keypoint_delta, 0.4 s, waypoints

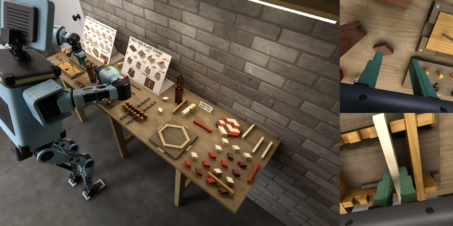R -434 1033 1109, 0 100 0, 76 0 -65, 12. L -671 961 1381, 0 100 0, -76 0 65, 44. Base. Camera 1076, 0 74 67, 100 0 0

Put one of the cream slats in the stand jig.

R501506500509500493491500508 L501500501499501500499501500 B500500500
